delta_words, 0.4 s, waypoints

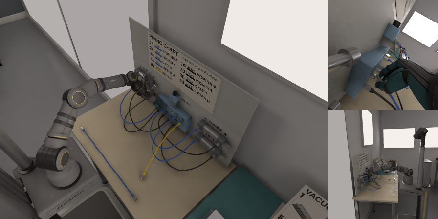R -34 941 842, 35 93 6, 64 -19 -75, 8, tips 14 29 104, 19 50 106, 4 49 105. Base. Camera 1058, 0 75 66, 100 -1 0

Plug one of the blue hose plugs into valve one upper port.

R right 4 away 3 tipaway 0 close 8t502517494i498489496m500495498 B500500500
